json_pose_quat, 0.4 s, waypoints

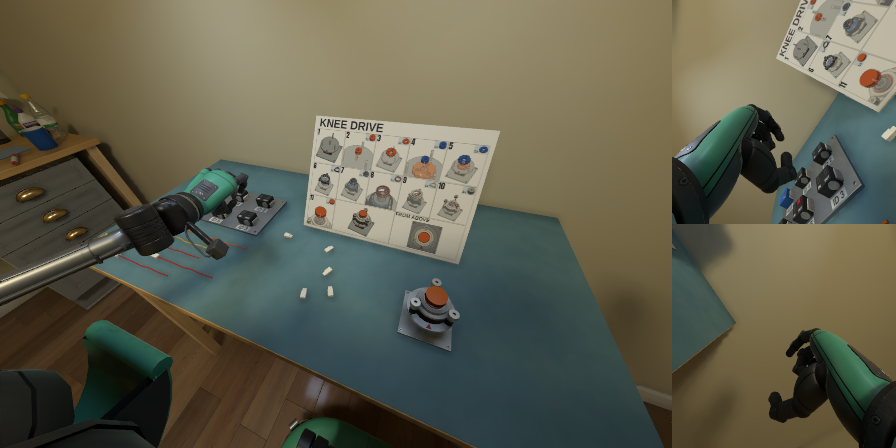R 455 -438 135, 61 -33 -72, 79 24 57, 39, tips 15 9 115, 15 84 116, 6 43 74, -10 40 66, -21 39 60. L 457 435 141, 63 34 -70, -78 24 -58, 9, tips 18 -30 107, 18 -64 108, 6 -44 74, -10 -40 66, -21 -39 59. Base. Head 22 36. Camera 136 33 451, 67 30 -68, 37 -93 -5
{"right": {"position": [0.455, -0.438, 0.135], "rotation": [0.366, 0.612, 0.695, 0.085], "gripper": 0.039, "thumb": [0.015, 0.009, 0.115], "index": [0.015, 0.084, 0.116], "middle": [0.006, 0.043, 0.074], "ring": [-0.010, 0.040, 0.066], "little": [-0.021, 0.039, 0.060]}, "left": {"position": [0.457, 0.435, 0.141], "rotation": [0.375, -0.609, 0.694, -0.086], "gripper": 0.009, "thumb": [0.018, -0.030, 0.107], "index": [0.018, -0.064, 0.108], "middle": [0.006, -0.044, 0.074], "ring": [-0.010, -0.040, 0.066], "little": [-0.021, -0.039, 0.059]}, "base": [0.000, 0.000, 0.000], "head": [0.384, 0.627]}

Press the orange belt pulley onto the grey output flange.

{"done": true}
